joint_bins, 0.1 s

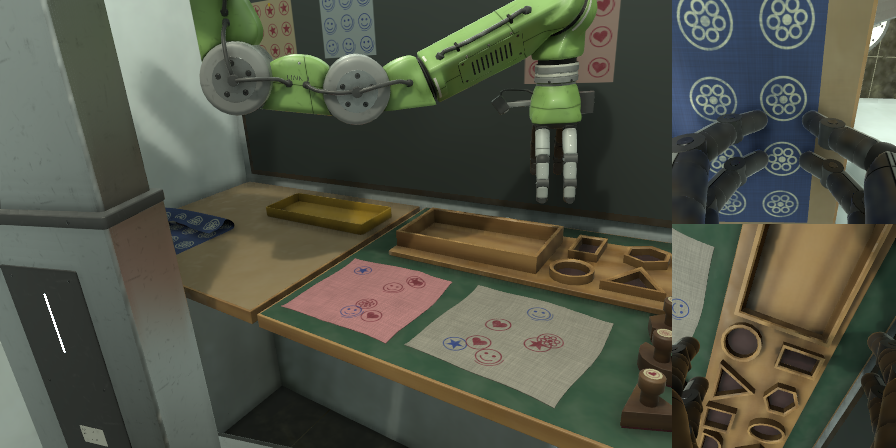R joints 70 1 66 45 121 146 48, 239 -639 147, 0 0 -100, 100 6 0, 126, tips 18 -74 147, 18 74 147, -18 74 147, -18 -74 147. L joints 0 -53 24 130 136 125 117, 201 196 24, 0 0 -100, -95 32 0, 26, tips 19 21 147, 18 -21 146, -18 -21 147, -18 21 146. Torso joints 715. Base. Camera -592 -600 398, 87 35 -35, 34 -94 -10

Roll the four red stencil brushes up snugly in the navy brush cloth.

128 128 128 128 128 128 128 255 128 128 128 128 128 128 128 128 128 128 128 128 128 129 127 127 129 126 129 54 128 128 128 128 128 128 128 128 128 128 128 128 128 128 128 128
